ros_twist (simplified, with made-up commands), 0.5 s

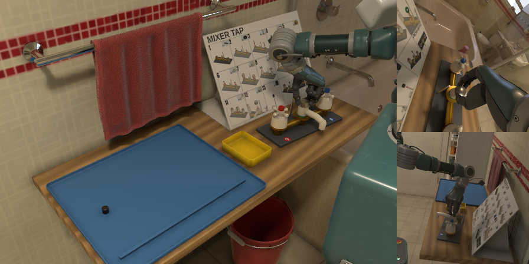R 388 -550 94, 0 0 -100, -65 -76 0, 20, tips 15 28 124, 24 62 126, 6 65 125, -10 43 56, -22 42 51. Base. Camera 49 486 698, 48 -67 -57, -81 -58 1

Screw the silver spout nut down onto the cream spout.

twist: {linear: {x: -0.001, y: 0.000, z: 0.000}, angular: {x: -0.01, y: 0.00, z: -0.69}}
gripper: {position: 0.006}
thumb: {thumb_x: 0.000, thumb_y: 0.000, thumb_z: 0.000}
index: {index_x: 0.000, index_y: 0.000, index_z: 0.000}
middle: {middle_x: 0.000, middle_y: 0.000, middle_z: 0.000}
ring: {ring_x: 0.000, ring_y: 0.000, ring_z: 0.000}
little: {little_x: 0.000, little_y: 0.000, little_z: 0.000}
cmd_vel: {linear: {x: 0.000, y: 0.000}, angular: {z: 0.000}}
